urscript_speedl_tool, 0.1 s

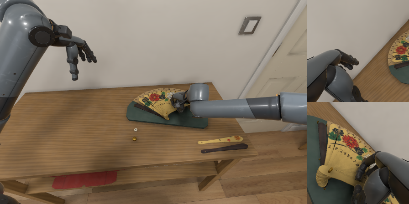R 128 545 487, 0 100 0, -35 0 94, 2, tips 17 33 107, 25 58 109, 6 44 65, -13 41 58. L -248 253 425, 0 100 0, -14 0 -99, 96, tips 17 13 122, 29 -106 123, 6 -107 125, -18 -107 121. Base. Head 8 45. Camera 598, 0 71 70, 100 0 0

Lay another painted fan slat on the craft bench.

speedl(in_tool([0.001, 0.000, -0.023, 0.00, 0.00, 0.00]), a=5) # right
rq_move(255) # right
set_thumb([0.000, 0.000, 0.000]) # right
set_index([0.000, 0.000, 0.000]) # right
set_middle([0.000, 0.000, 0.000]) # right
set_ring([0.000, 0.000, 0.000]) # right
speedl(in_tool([0.000, 0.000, 0.000, 0.00, 0.00, 0.00]), a=5) # left
rq_move(0) # left
set_thumb([0.000, 0.000, 0.000]) # left
set_index([0.000, 0.000, 0.000]) # left
set_middle([0.000, 0.000, 0.000]) # left
set_ring([0.000, 0.000, 0.000]) # left
set_base([0.000, 0.000, 0.00])
set_head([0.00, 0.00])
